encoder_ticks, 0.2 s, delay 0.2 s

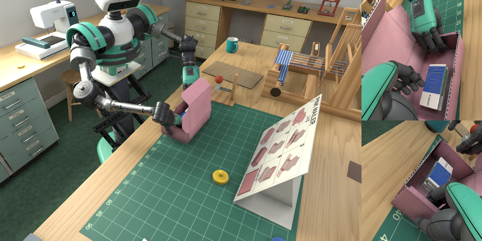R joints 69 42 -50 62 99 -93 -82, 557 -259 909, -1 0 -100, -11 99 0, 3, tips 15 50 122, 20 68 125, 4 68 125, -13 66 121, -28 88 110. L joints 74 19 -61 94 59 -76 15, 518 -70 989, 0 0 -100, -63 77 0, 59, tips 15 -10 124, 21 -83 126, 4 -84 126, -13 -84 122, -28 -86 110. Torso joints 249. Base. Camera 979 -888 1615, -39 66 -64, 85 53 3
2833,2524,1479,2753,3178,987,1118,3,15,50,122,20,68,125,4,68,125,-13,66,121,-28,88,110,2893,2261,1358,3122,2723,1181,2214,59,15,-10,124,21,-83,126,4,-84,126,-13,-84,122,-28,-86,110,249,0,0,2048

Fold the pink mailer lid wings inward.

2832,2524,1479,2754,3178,988,1119,0,18,83,100,20,45,117,3,60,123,-12,59,119,-28,88,110,2883,2280,1388,3078,2862,1193,1958,59,15,-10,124,21,-84,125,4,-84,126,-13,-84,122,-28,-86,110,249,0,0,2048
